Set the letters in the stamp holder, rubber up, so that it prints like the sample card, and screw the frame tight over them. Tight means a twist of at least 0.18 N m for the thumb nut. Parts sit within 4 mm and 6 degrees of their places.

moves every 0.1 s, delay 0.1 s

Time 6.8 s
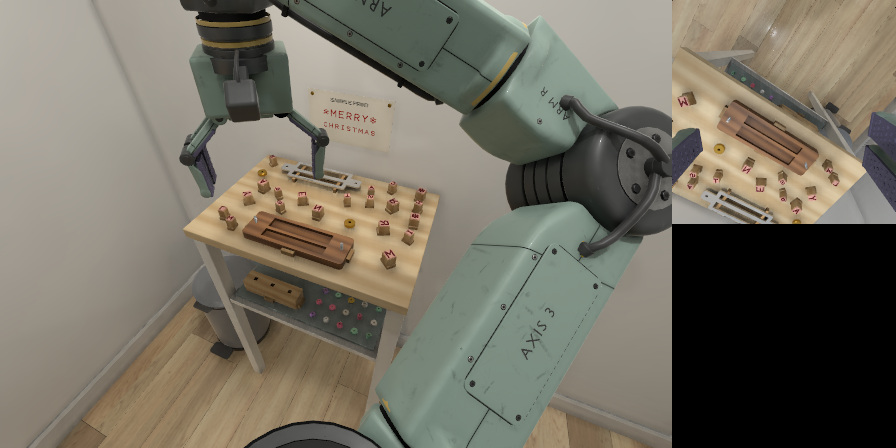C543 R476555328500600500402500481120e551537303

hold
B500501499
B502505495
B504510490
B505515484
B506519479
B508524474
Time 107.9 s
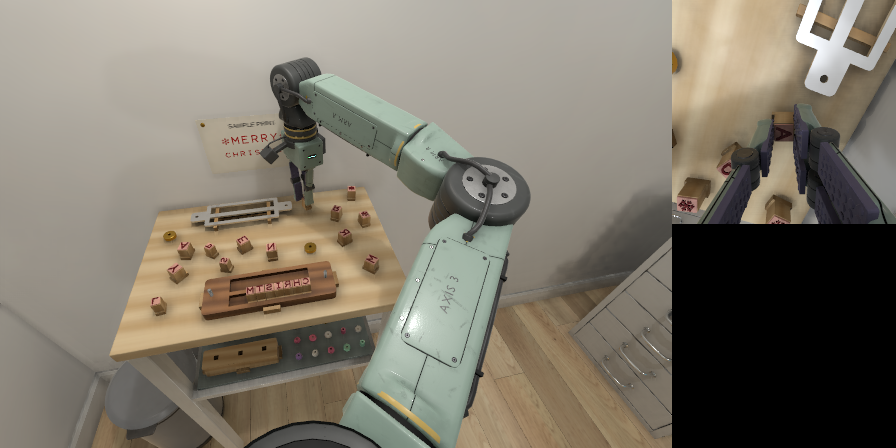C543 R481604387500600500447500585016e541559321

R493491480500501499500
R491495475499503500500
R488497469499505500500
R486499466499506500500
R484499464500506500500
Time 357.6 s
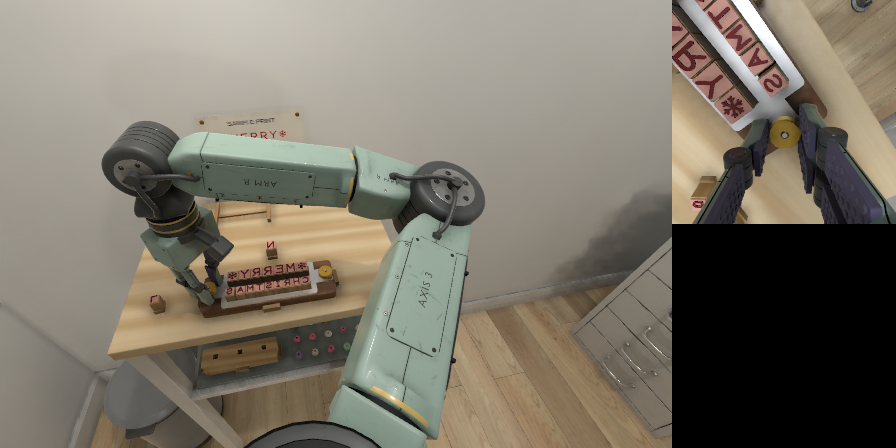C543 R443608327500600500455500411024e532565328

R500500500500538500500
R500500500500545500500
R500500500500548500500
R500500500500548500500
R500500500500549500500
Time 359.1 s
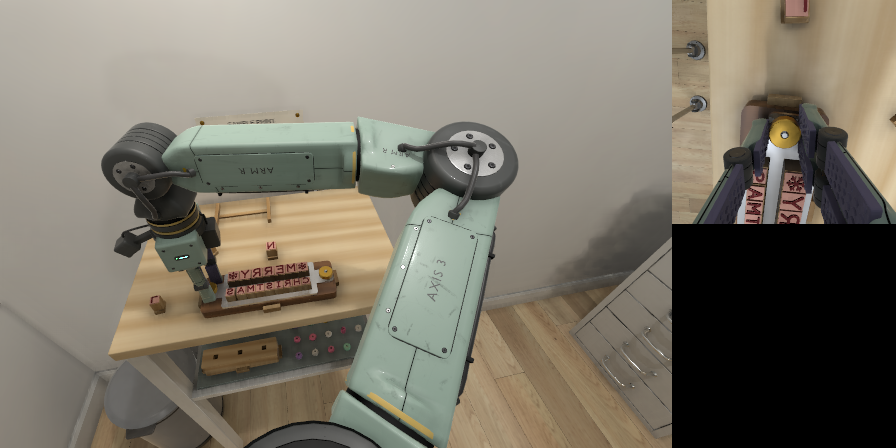C543 R443609327499600500485500599024e533549322

R501500500500505499500
hold
hold
R501500500500499500506
hold
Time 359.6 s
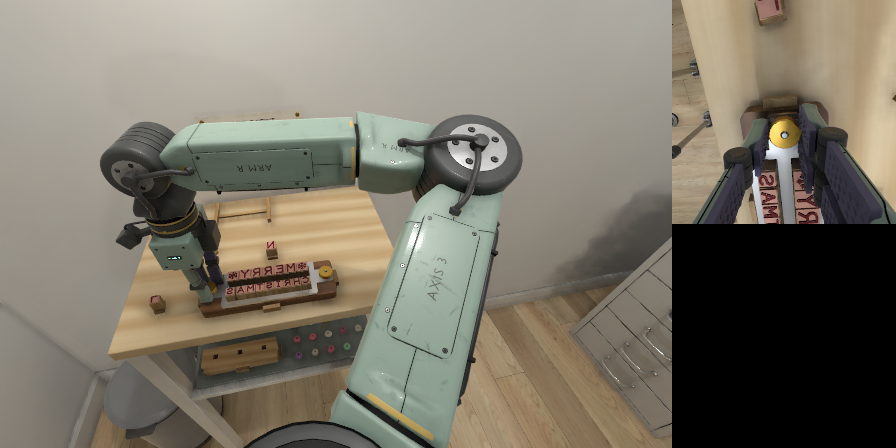C543 R443609327499600500490500599025e533548322

hold
hold
R500500500500498500500
R500500500500488500500
R500500500500476500500
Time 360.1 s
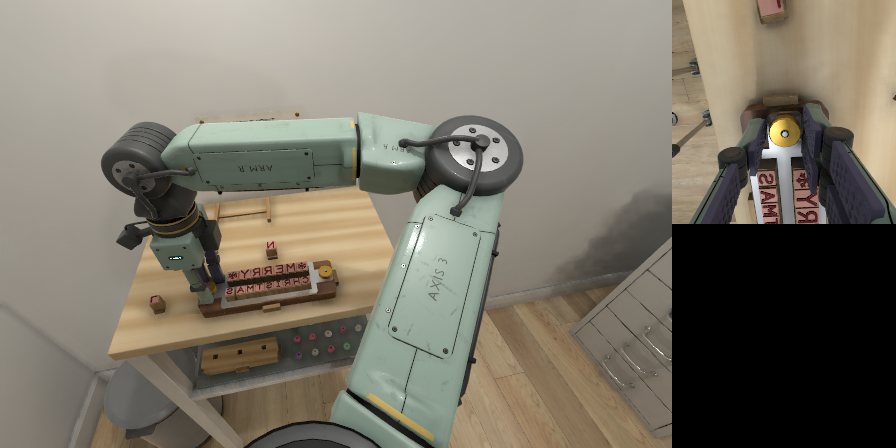C543 R443609327500600500482500598030e533549322

R499500501500464500500
R500500500501455500500
R500500500501451500500
R500500500500452500500
R500500500500452499500
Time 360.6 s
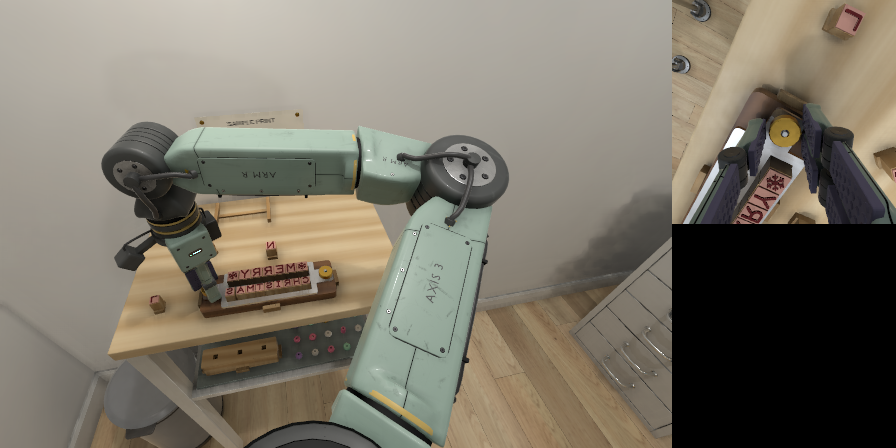C543 R443609327499600500417500555030e533558325

R500500500500452499500
R499500499500452500500e497511504
R500501500500451500500e500499500
R500500500501451500500e500499500
R500500500500452500500e500498499
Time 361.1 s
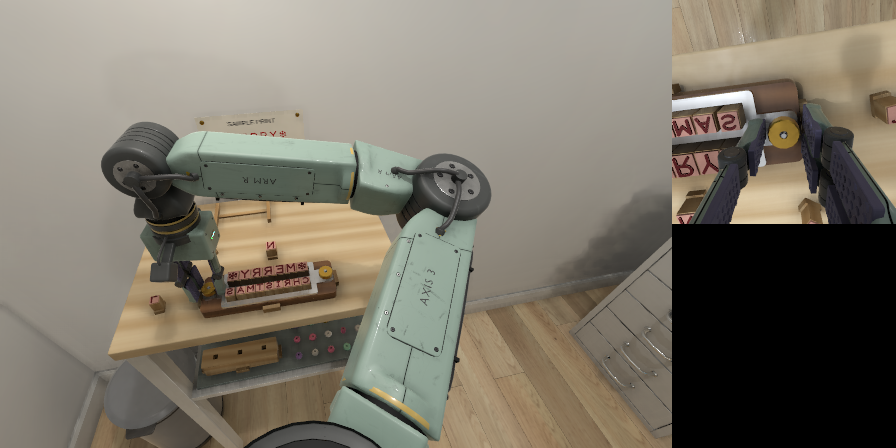C543 R443609327500600500403500477030e532562327

R500500500500452500500e501497499
R501499501500453500500e500503501
R501499500500460500500e499509502
R500501500500472500500
R500500500500486500500
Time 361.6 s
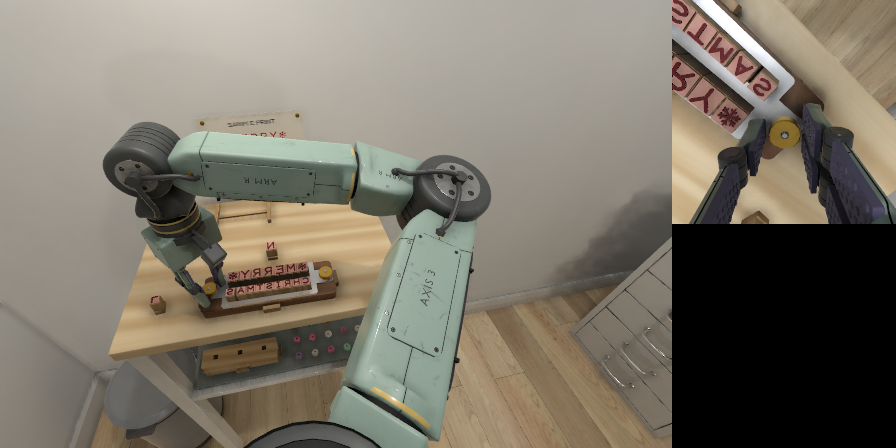C543 R443608327500600500449500414030e532564327

R500500500500495500500
R500500500
hold
R500500500501501500492
hold
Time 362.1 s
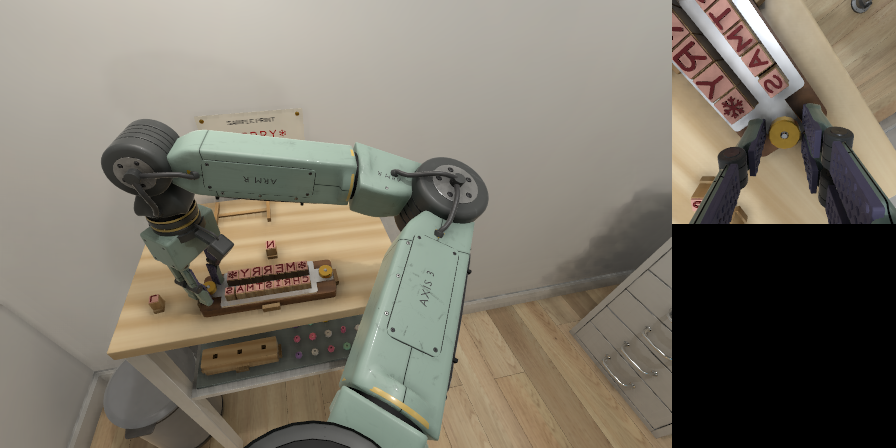C543 R443608327500600500456500410030e532564327

R500500500500500500500
hold
hold
R500500500500500500496
hold
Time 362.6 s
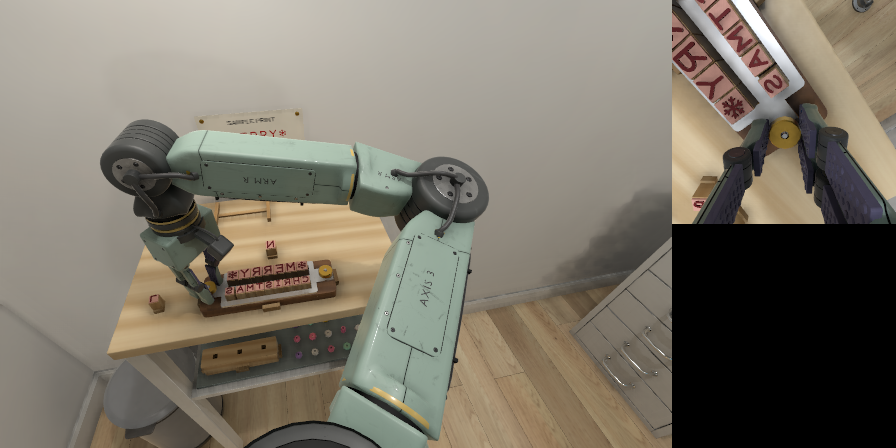C543 R443608327500600500456500410024e532564327

hold
R500500499500512500500
R500500499500526500500
R500500500500537500500
R500500500499544500500
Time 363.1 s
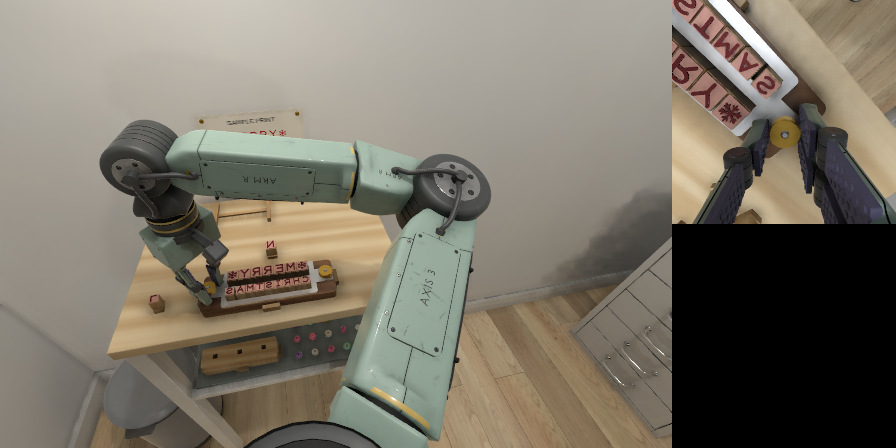C543 R443608327500600501435500424024e532561326

R500500500499548500500
R500500500500548500500
R500500500500548500500
R500500501500549500500
R500500501500549500500
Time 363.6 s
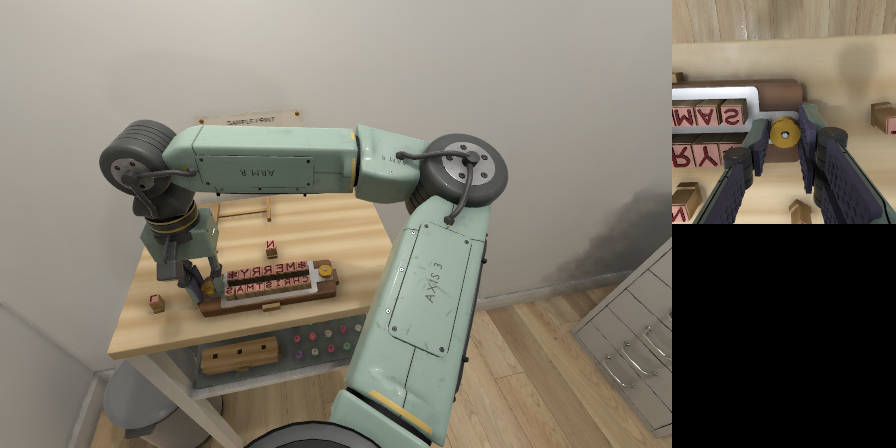C543 R443608327500600500400500502024e533552323

R500500500500549500500e500493498
R500500500500548500500e500497500
R500500500500549500500e499500501
R500500501500549500500e499501501
R500500501500547500500e499497499
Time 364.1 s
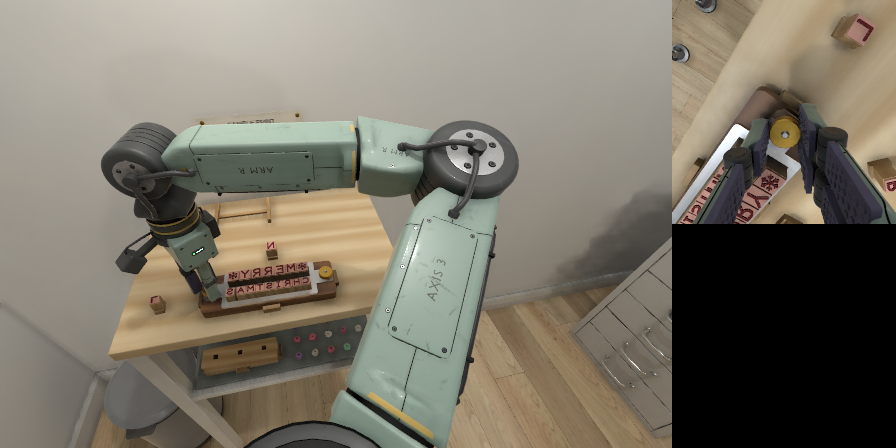C543 R443609327500600500441500581024e533551323

R500500501500538500500e499503501
R500500500500528500500e499507502
R500500500500516500500e499504501
hold
hold
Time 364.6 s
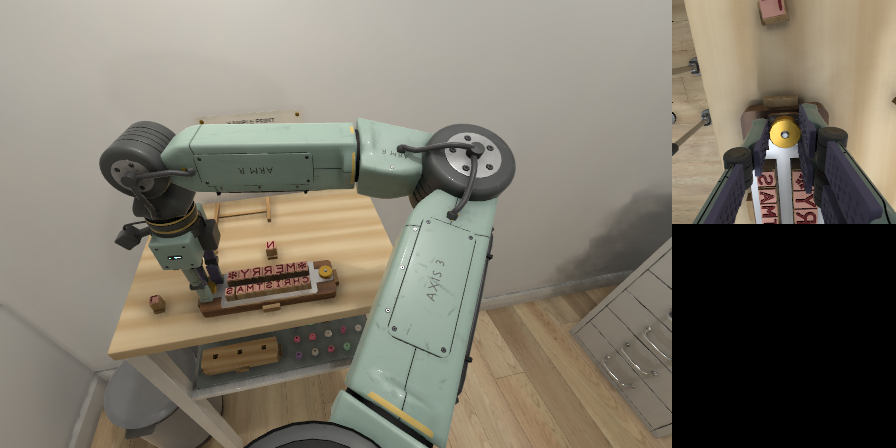C543 R442608327499600500490500599024e533551323

R500500500500500500514
R500500500500500500506
hold
hold
R500500500500497500500
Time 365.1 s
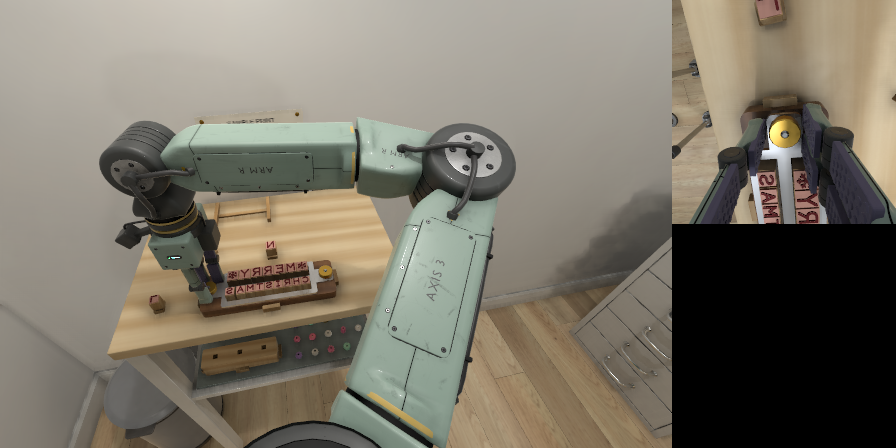C543 R442608327499600500490500599030e533551323

R500500500500487500500
R500500500500476500500
R500500500500464500500
R500500500500456500500
R500500500500453500500
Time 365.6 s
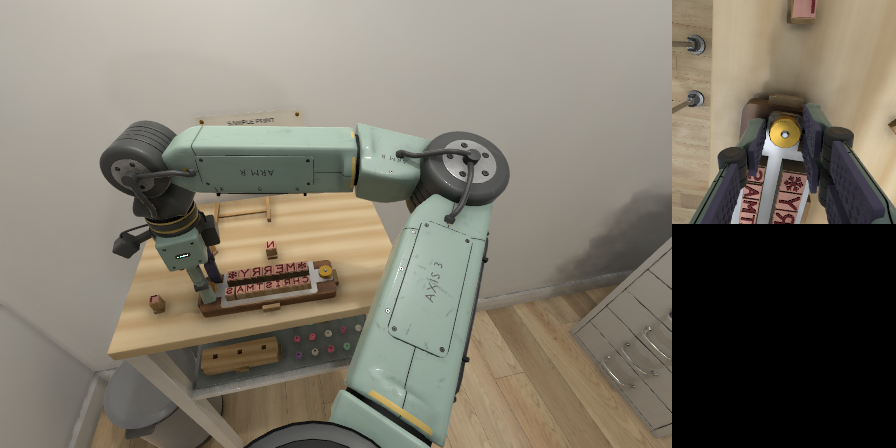C543 R442608327499600500449500586030e533557325

R500500500501452500500
R500500500501452500500
R500500500500451499500e499501501
R500500500500450499500e500497500
R501500500500451500500e499505502
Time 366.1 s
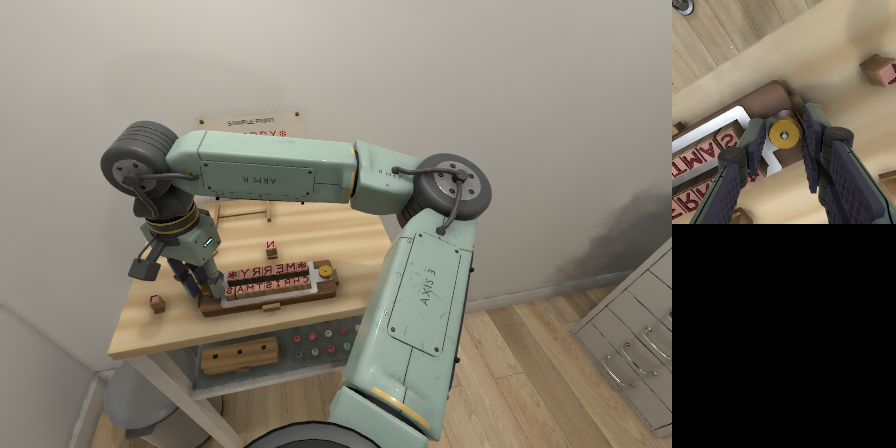C543 R443608327500600500400500504030e532561327

R500501500500452500500e501499500
R500501500500452500500e501497499
R500500500501451500500e500501500
R500500501500452500500e501497499
R500500501500461500500e500496499
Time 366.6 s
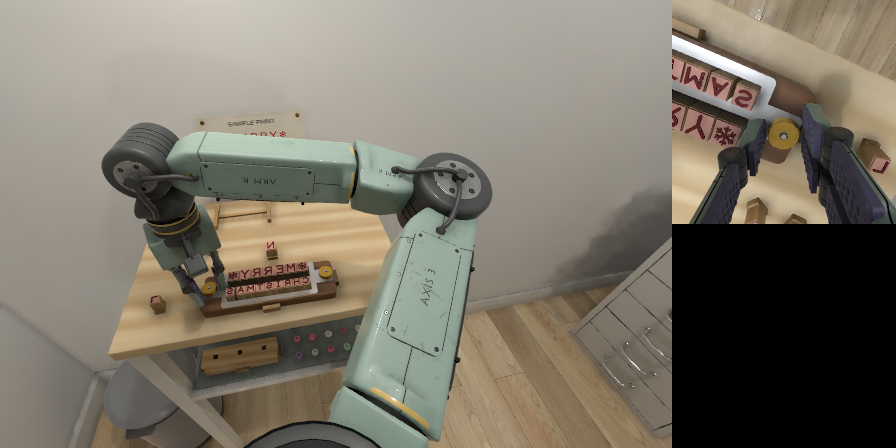C543 R443609327500600500428500430030e532562327

R500500500500472500500
R500500499500485500500
hold
hold
R500500500500500500492
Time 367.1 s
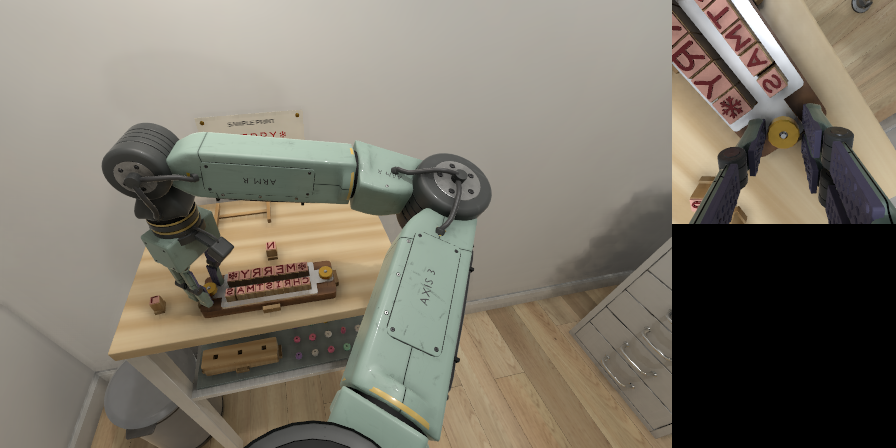C543 R443609327500600500457500410030e532563327

hold
hold
hold
hold
R500500500500501500496
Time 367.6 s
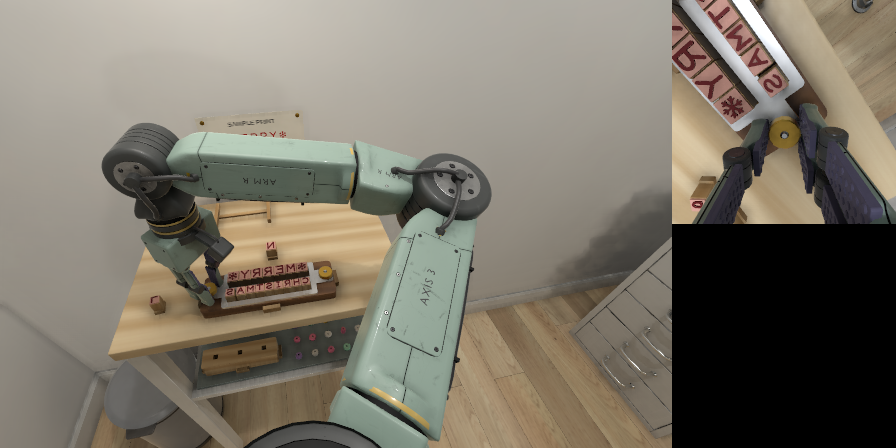C543 R443609327500600500457500410024e532563327

hold
R500500500500500500500
hold
hold
R500500500500512500500
R500500500500525500500
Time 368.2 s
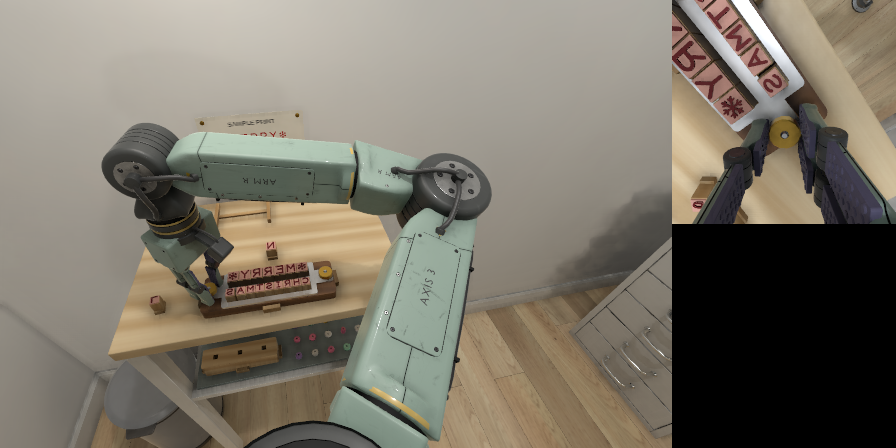C543 R443609327500600500450500413024e532562327

R500500500500537500500
R500499500500545500500
R500499500500548500500
R500499500500548500500
R500499500500549500500
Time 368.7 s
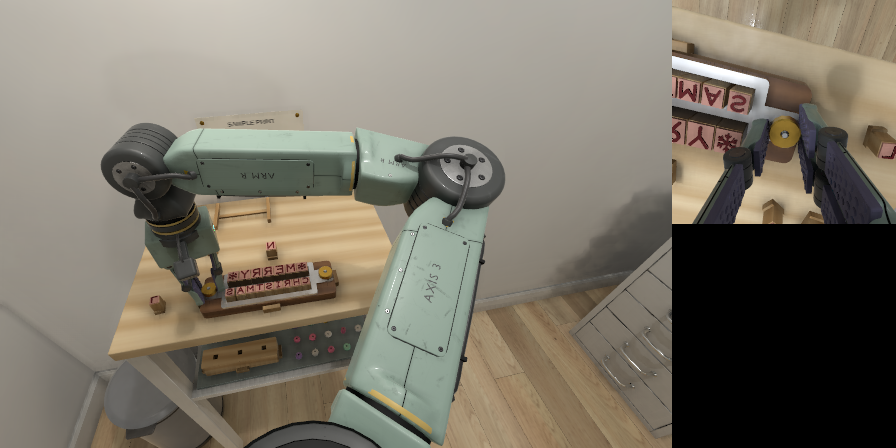C543 R443609327500600500403500476024e533554324

R500499500500549500500
R500500500500548500500e500495498
R500500500500549500500e500497498
R500500500500549500500e500504501
R500499500500549500500e501501500
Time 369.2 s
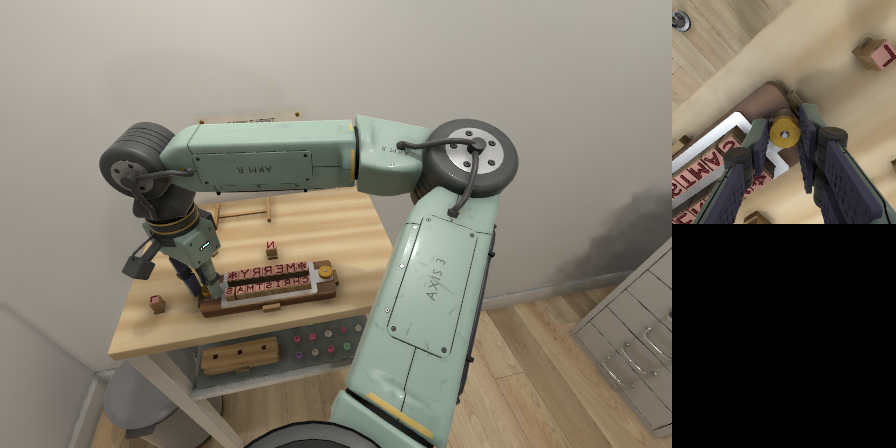C543 R443609327500600500421500561024e533550323

R500499500500549500500e500502501
R500499500500547500500e500501501
R500500500500539500500e500497499
R500500500500529500500
R500499500500516500500
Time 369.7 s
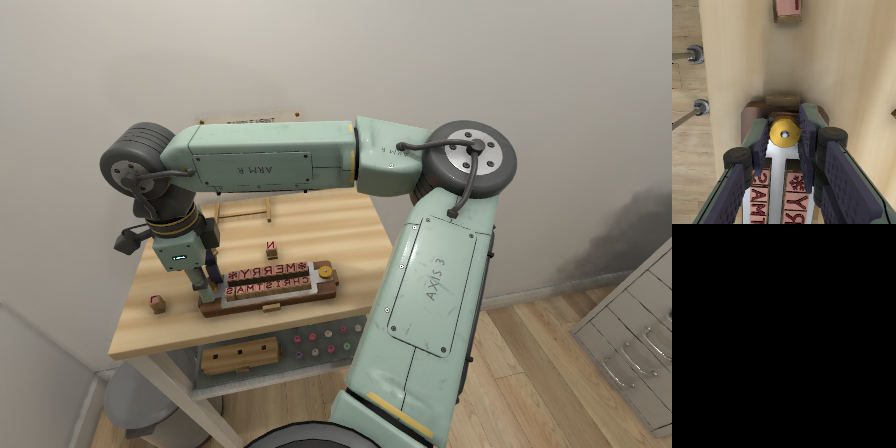C543 R443609327500600500488500599024e533549322

hold
hold
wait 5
R500498500500500500514
R500498500500500500506
hold
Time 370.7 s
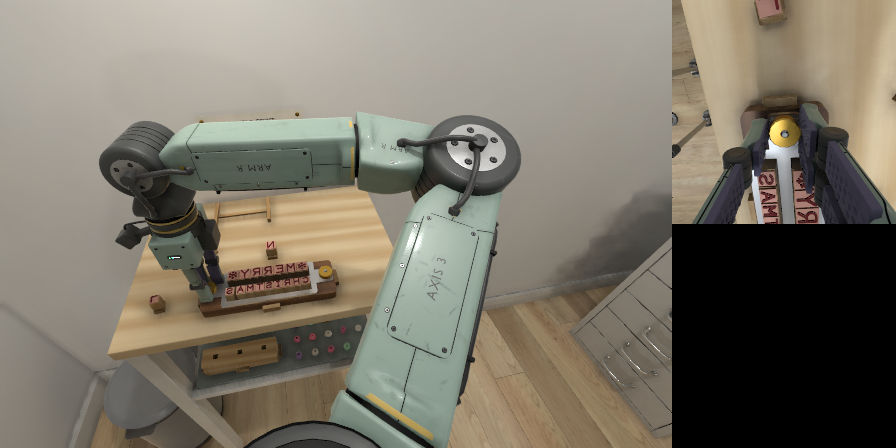C543 R443608327500600500490500599029e533548322

hold
R500501500500495500500
R500501500500484500500
R500500500500472500500
R500500500500461500500
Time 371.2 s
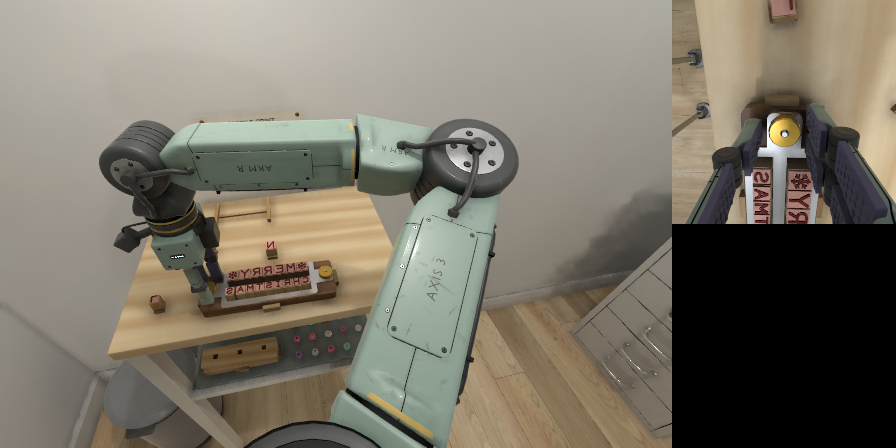C543 R443608327500600500467500594030e533551323

R500500499500455500500
R500500500500451500500
R501501500500451500500
R501501500500452500500
R500500500501452500500
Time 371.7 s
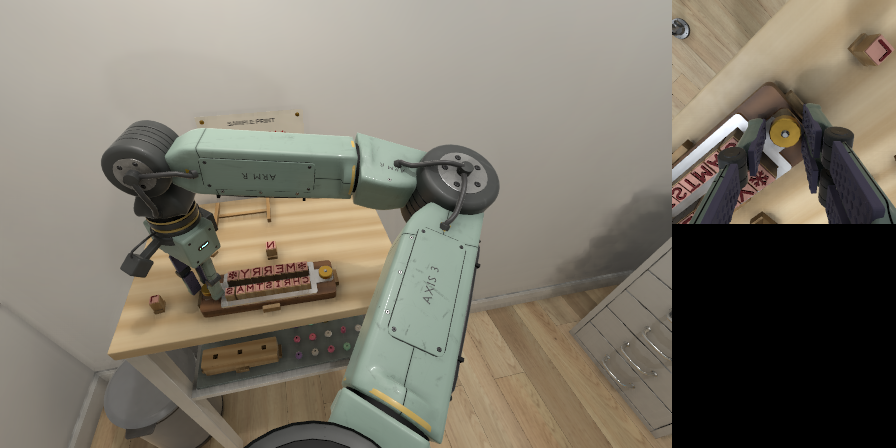C543 R443608327499600500406500535030e532561326

R500500500501452500500e499500500
R500500500500451500500e500496499
R500500500500451500500e499501501
R499500500500451500500e499497500
R499500500501451500500e499499500
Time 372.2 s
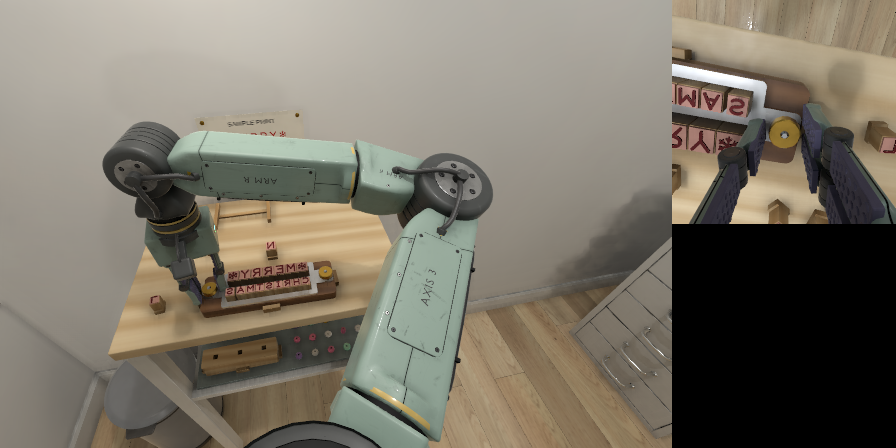C543 R443609327499600500415499447030e532562327

R500499500501455500500
R501500500500464500500
R500500501500477500500
R500500500500489499500
hold
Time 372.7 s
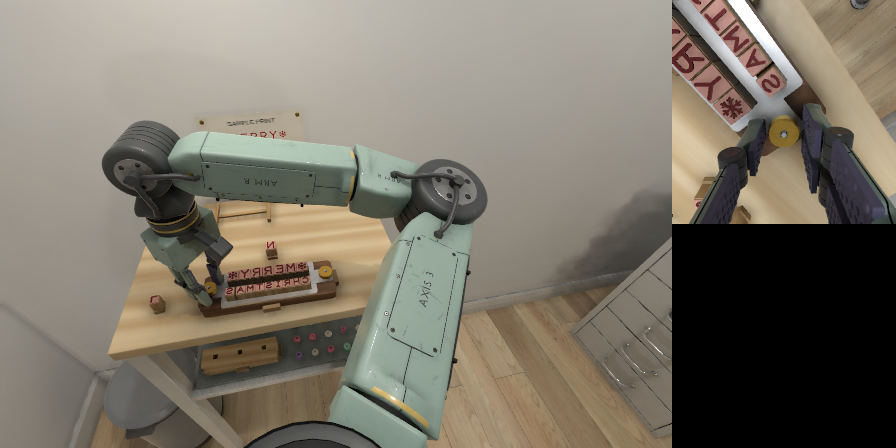C543 R443608327500600500457500410030e531565328

R500500500500500500500
R500500500500500500492
hold
hold
R500500500500501500497
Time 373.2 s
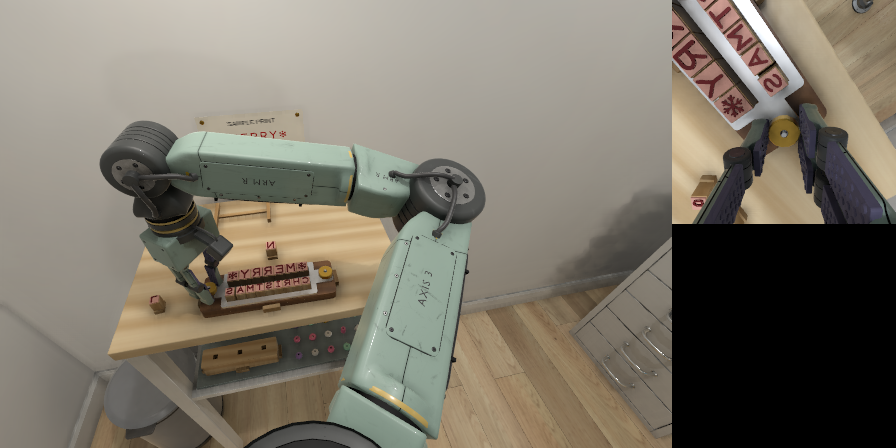C543 R443608327500600500457500410024e531565328

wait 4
R500501500
hold
hold
R500501500500512500500
R500501500500525500500
R500501500500537500500
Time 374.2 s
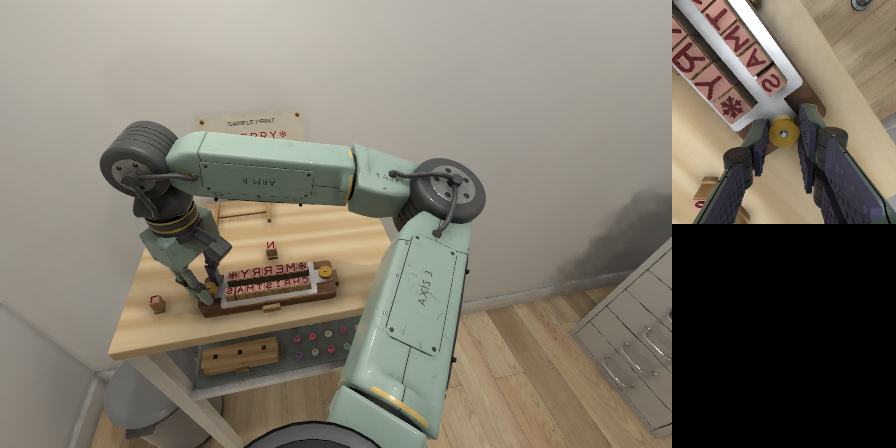C543 R443608327500600500446500416024e532563327

R500501500500545500500
R500501500500548500500
R500501500500547500500
R500500500500498500500
R500500500500477500505
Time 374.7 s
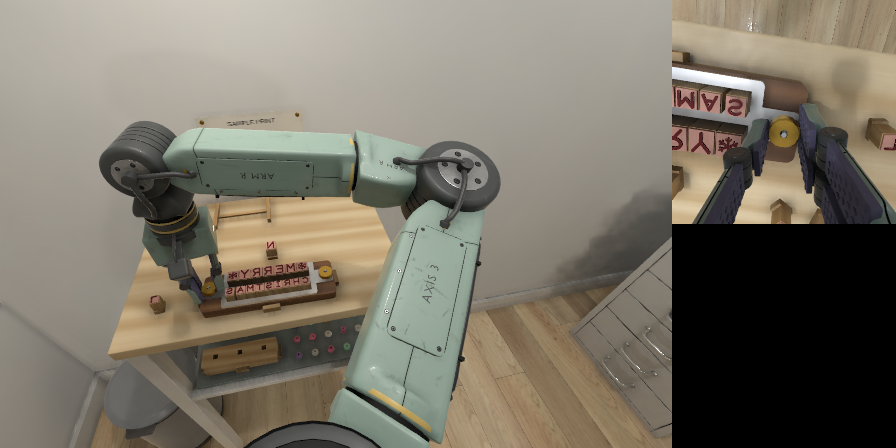C543 R443608327500600500407500464024e532558326

hold
hold
hold
R500500500500500500490
hold
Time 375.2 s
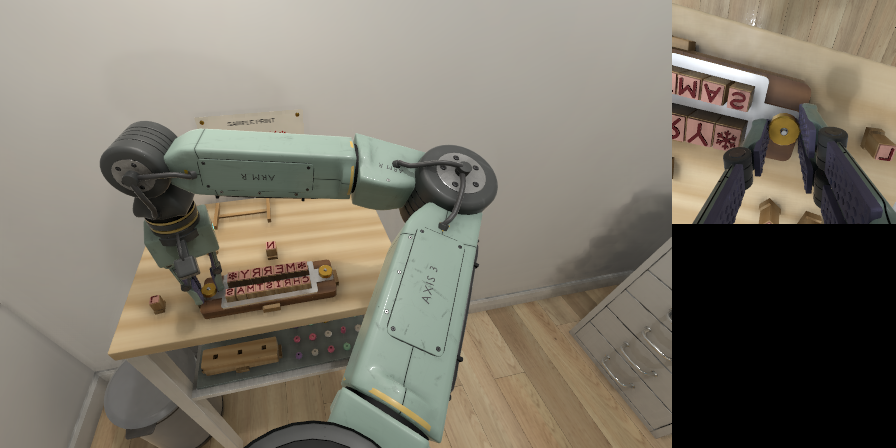C543 R443608327500600500410500456024e532559326

hold
hold
R500500501500503500500
R500500501500506500500
R500500500500507500500
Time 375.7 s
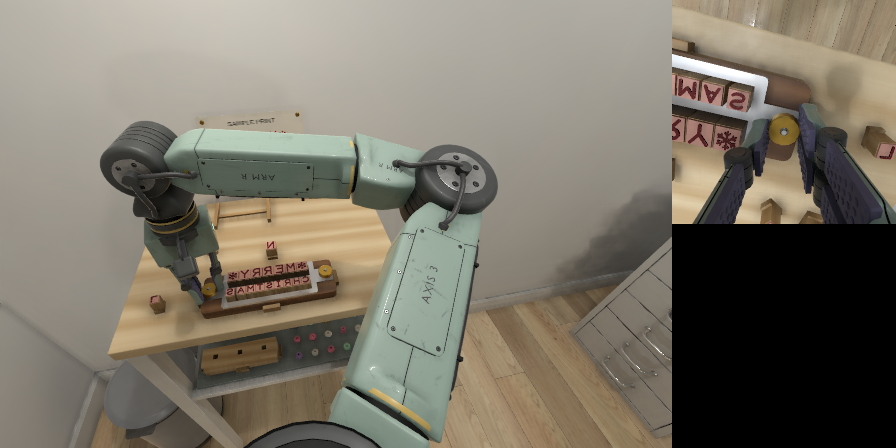C543 R442608327500600500408500460023e532559326

R500500500500507500500
R500500500500508500500
R500500500500508500500
R500500500500506500500
R500500500500504500500
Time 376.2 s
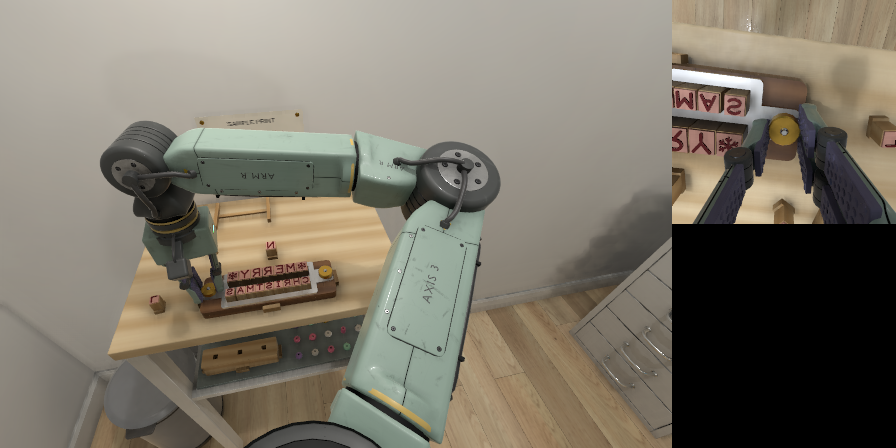C543 R442608327500600500404500470023e532558326

R500500500500503500500
R500500500500503500500
R500500500500504500500
hold
R500500500500503500500
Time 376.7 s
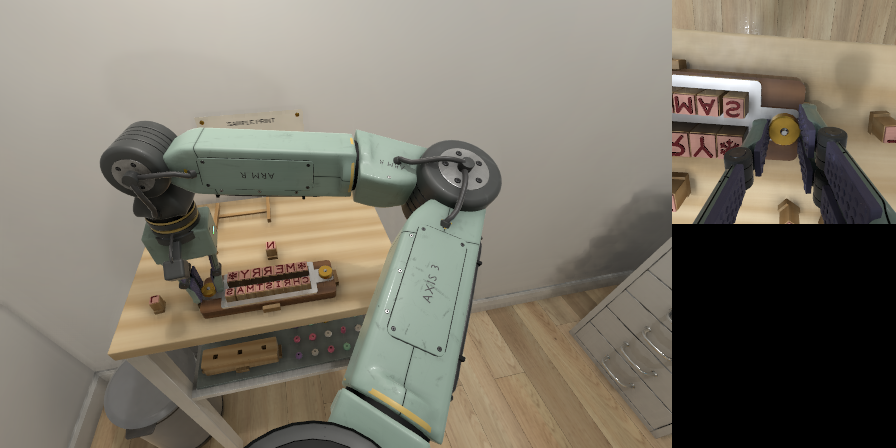C543 R443608327500600500403500475023e532557325

R500500500500504500500
hold
R500500500500503500500
R500500500500504500500
R500500500500504500500
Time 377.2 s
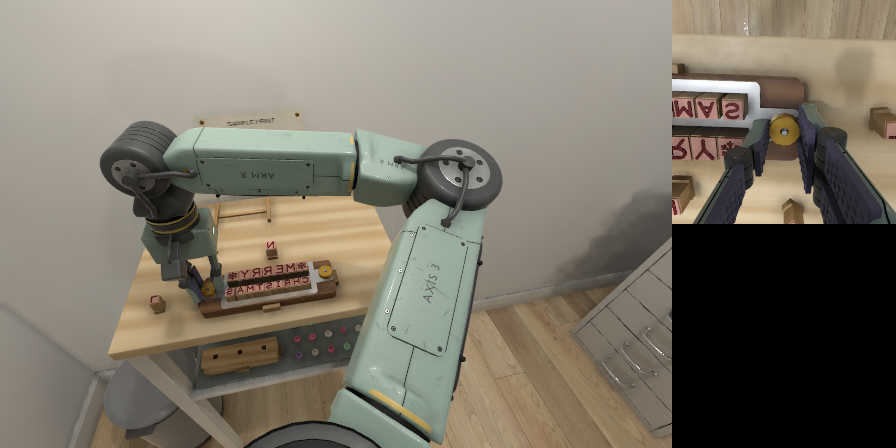C543 R443608327500600500402500480023e533557325

R500500500500505500500
R500500499500506500500
R500500499500505500500
hold
hold
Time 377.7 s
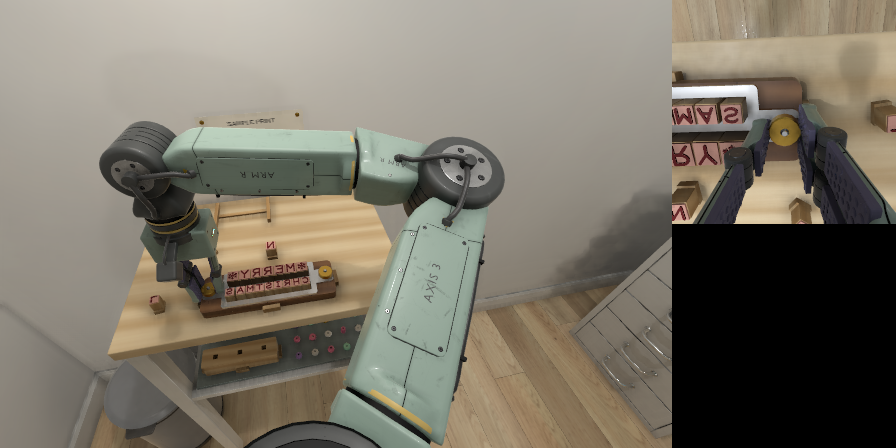C543 R443608327500600500401500485023e533556325

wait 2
R500500500500503500500
R500500500500505500500
R500500499500505500500
R500500499499505500500
R500500499499504500500
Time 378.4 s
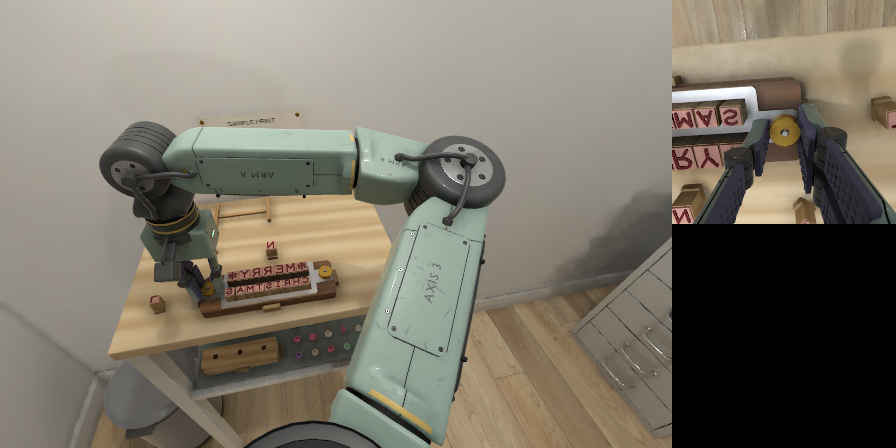C543 R443608327500600501400500490023e533555325

hold
hold
hold
hold
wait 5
R500500500500503500500
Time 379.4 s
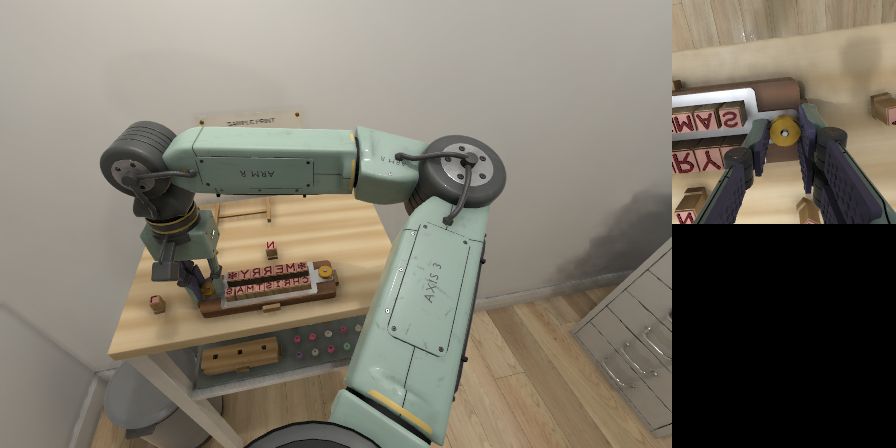C543 R443608327500600500400500493023e533555325

R499500500500506500500
R499500500500507500500
R499500500500507500500
R500500500500507500500
R500500500500507500500
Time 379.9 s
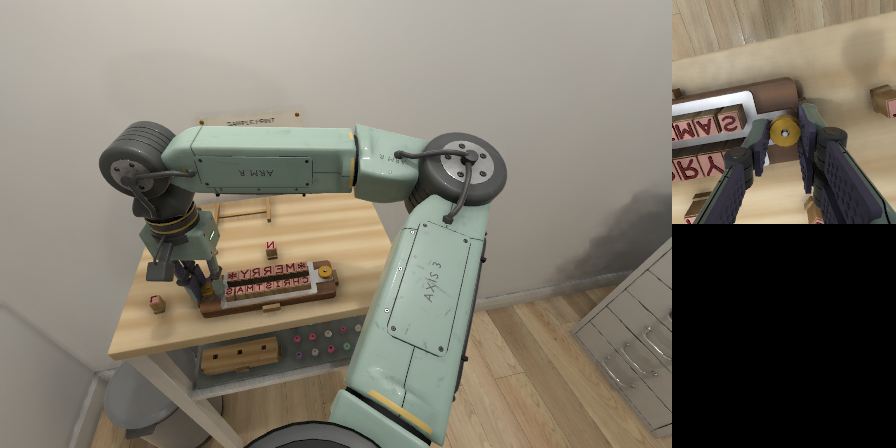C543 R443608327500600500400500503023e533554324

hold
hold
hold
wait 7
R499500500500501500515
R499500500500501500506
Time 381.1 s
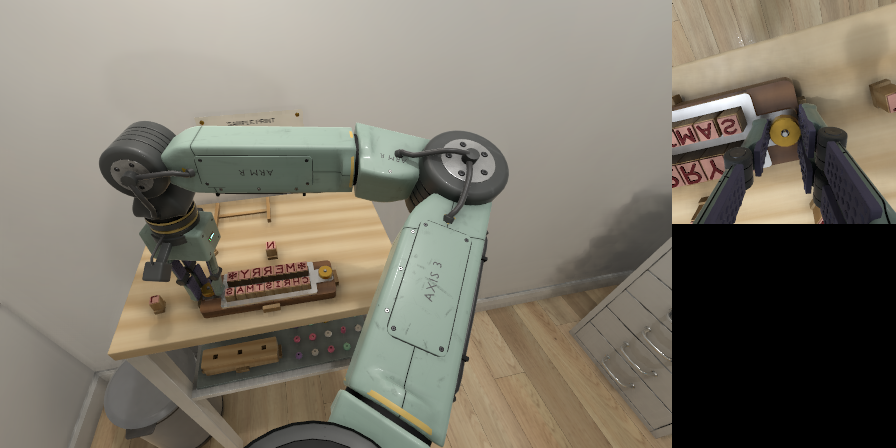C543 R443608327500600500400500506023e533554324

hold
hold
hold
R500501500
R500502500
R500502500
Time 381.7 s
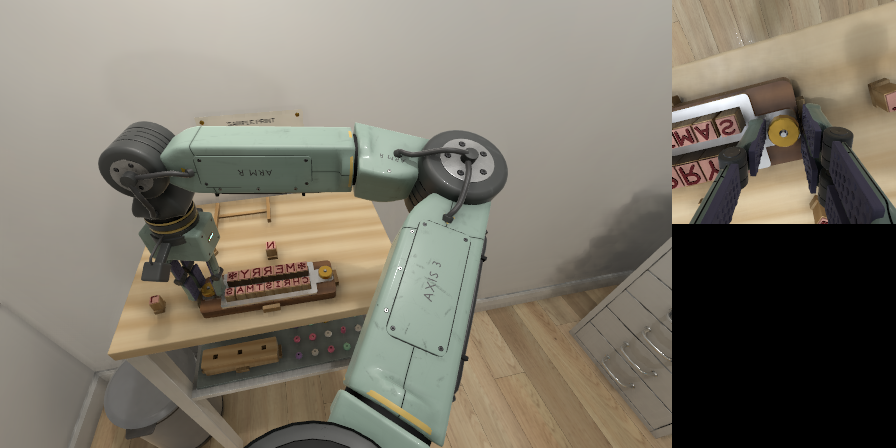C543 R442609327500600500400500507030e532554324

hold
hold
R500500500500500500471
hold
hold
hold
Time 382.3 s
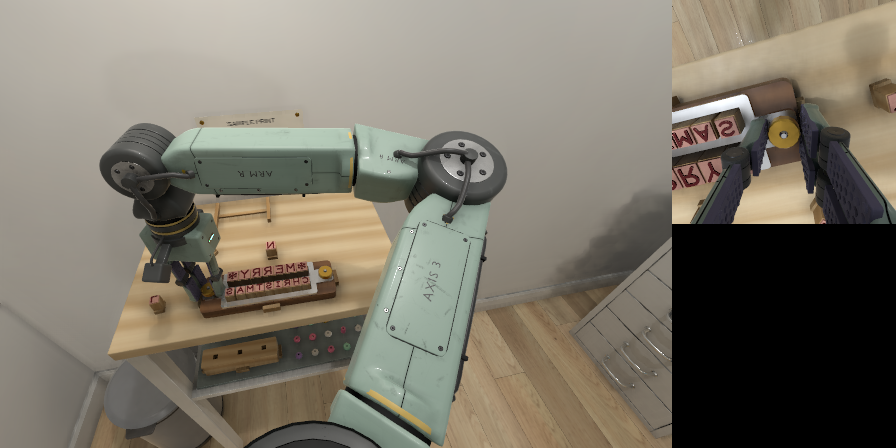C543 R443609327500600500400500507024e532554324

hold
hold
hold
hold
hold
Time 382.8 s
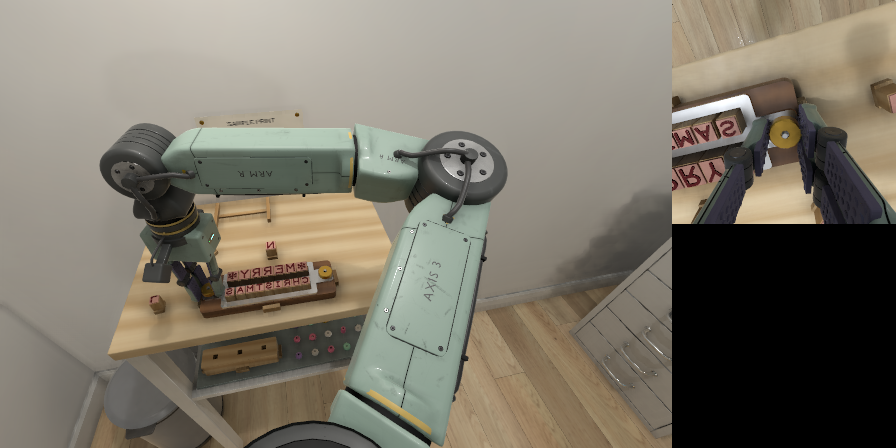C543 R443609327501600500400501507023e532554324

hold
R499500500500503501500
R499500500500505501500
R499500500500507500500
R499500501500508500500
R499500501500507500500
